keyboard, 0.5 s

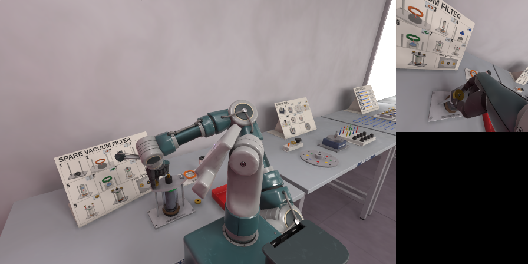R -172 477 661, 1 100 -1, -3 1 100, 7, tips 23 35 123, 14 70 124, 7 45 63, -10 42 56, -22 42 51. Base. Camera 657, -1 37 93, 100 2 0

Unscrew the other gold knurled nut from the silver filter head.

> d2 w3 q40 x7 thumb -2 0 1 index -1 0 -2
